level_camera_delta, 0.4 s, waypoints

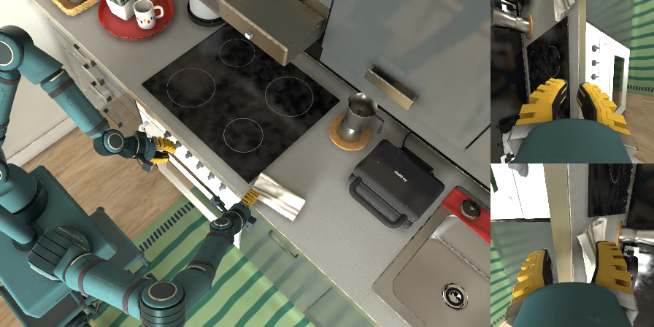R 59 1325 517, 43 58 69, 33 -81 48, 61. L -201 1199 636, 74 64 20, -57 75 -33, 18. Camera 2226, 3 89 45, 100 -3 0

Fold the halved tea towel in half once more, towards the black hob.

R500503502499499500499 L500500500500500500498
